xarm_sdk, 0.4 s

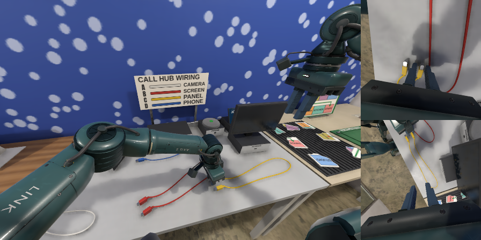R 361 -422 330, 0 0 -100, 98 -18 0, 24. L 385 -209 18, 2 -17 -99, 99 11 0, 21. Base. Camera 117 -18 504, 83 -17 -53, -20 -98 0
right.set_servo_cartesian([360.6, -421.9, 330.4, -179.8, -0.1, 79.9])
right.set_gripper_position(188)
left.set_servo_cartesian([384.7, -209.2, 17.8, 179.8, 9.9, 96.3])
left.set_gripper_position(161)
base.move(0.0, 0.0, 0.0)

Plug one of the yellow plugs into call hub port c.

left.set_servo_cartesian([384.8, -209.1, 17.9, 179.8, 10.0, 96.2])
left.set_gripper_position(0)
